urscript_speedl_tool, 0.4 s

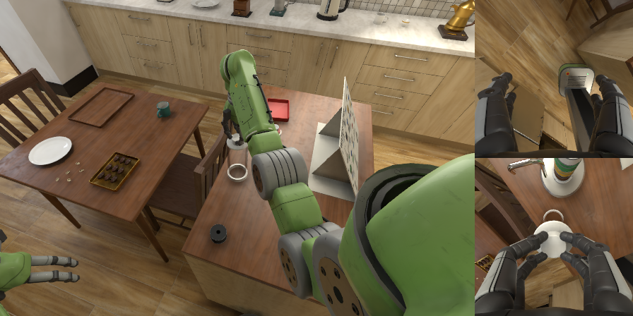R 2 570 573, 0 100 0, 66 0 -75, 17, tips 20 -16 146, 18 17 146, -18 18 146, -18 -19 146. L -451 593 115, 0 100 0, 88 0 47, 126, tips 18 74 147, 18 -74 147, -18 -74 147, -18 74 147. Base. Head -28 50. Camera 794, 0 77 64, 100 0 0

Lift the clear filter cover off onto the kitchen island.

speedl(in_tool([0.001, 0.000, 0.006, 0.00, 0.00, 0.00]), a=5) # right
rq_move(250) # right
set_thumb([-0.003, -0.002, 0.002]) # right
set_index([0.003, 0.000, 0.000]) # right
set_middle([0.003, 0.000, 0.000]) # right
set_ring([0.004, 0.000, 0.000]) # right
speedl(in_tool([0.000, 0.000, 0.000, 0.00, 0.00, 0.00]), a=5) # left
rq_move(0) # left
set_thumb([0.000, 0.000, 0.000]) # left
set_index([0.000, 0.000, 0.000]) # left
set_middle([0.000, 0.000, 0.000]) # left
set_ring([0.000, 0.000, 0.000]) # left
set_base([0.000, 0.000, 0.000])
set_head([0.00, 0.00])
